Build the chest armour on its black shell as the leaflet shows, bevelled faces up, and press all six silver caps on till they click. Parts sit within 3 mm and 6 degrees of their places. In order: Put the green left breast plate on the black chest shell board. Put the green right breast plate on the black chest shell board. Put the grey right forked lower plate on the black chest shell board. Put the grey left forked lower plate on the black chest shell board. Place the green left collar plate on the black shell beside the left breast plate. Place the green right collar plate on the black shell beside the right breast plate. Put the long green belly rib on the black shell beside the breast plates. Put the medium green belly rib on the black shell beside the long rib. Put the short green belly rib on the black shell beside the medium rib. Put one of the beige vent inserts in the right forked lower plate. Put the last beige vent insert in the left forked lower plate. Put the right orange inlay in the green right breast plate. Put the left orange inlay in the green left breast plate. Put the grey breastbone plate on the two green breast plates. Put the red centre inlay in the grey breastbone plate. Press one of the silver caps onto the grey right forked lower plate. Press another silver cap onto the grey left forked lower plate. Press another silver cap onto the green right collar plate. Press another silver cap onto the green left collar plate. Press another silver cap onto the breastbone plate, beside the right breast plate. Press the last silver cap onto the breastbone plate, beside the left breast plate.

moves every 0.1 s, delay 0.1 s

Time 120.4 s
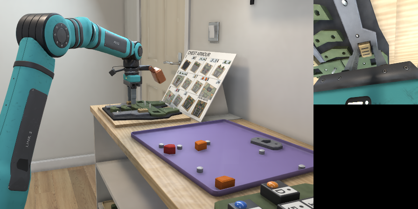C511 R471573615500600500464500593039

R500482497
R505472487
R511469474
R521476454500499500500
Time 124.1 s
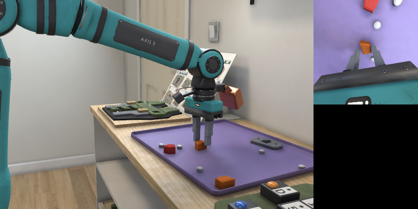C511 R532576486500600500438500579034

R499501499500500499479
hold
hold
hold
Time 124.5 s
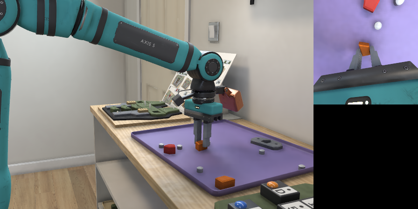C511 R532577486500600500438500579023

R499498500
R499492500
R499483500
R498469502501499500500
R496459508501498500500
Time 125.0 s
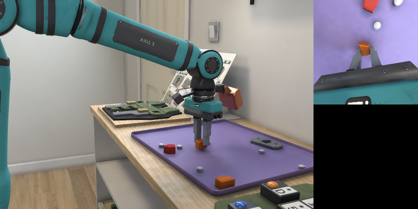C511 R532574486500600500438500579023

R490458524500494500500
R483463543500488500500
R477476559500479500500
R474487567500472501500
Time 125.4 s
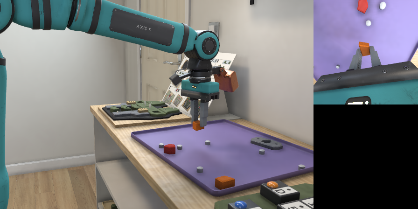C511 R529560496501600500431501572023

R472495570500467501500
R472499572501465501500
R471499572501464501500
R471499571501464501500
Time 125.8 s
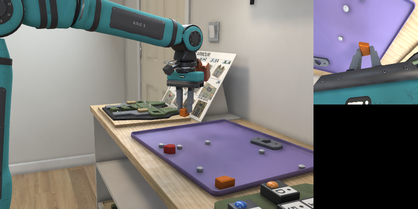C511 R519558520500600499408501540023

R472500571501464500500
R472500571501464500500
R472500571501465501500
R472500570501468501500
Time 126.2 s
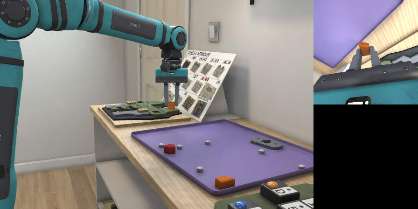C511 R510558546501600499400501497023

R474503566501475501500
R476506559501482500500
R482514546501489500500
R487519532501494500500
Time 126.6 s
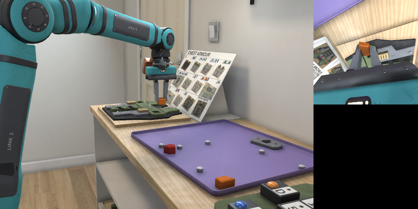C511 R501560568500600500405500468023

R493520517
R496516507
R498509501
hold
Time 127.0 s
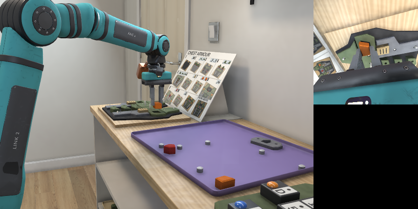C511 R499567575500600500406500465023

hold
hold
R500499500
R499500501501500501500
R498501501501499501500
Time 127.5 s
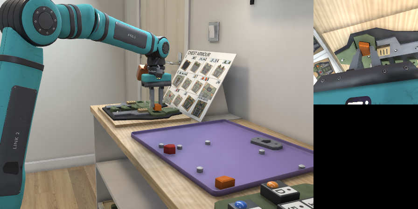C511 R498568575500600501406500465023

R498501501502499501500
R498501502502499501500
R498502501
R498504500
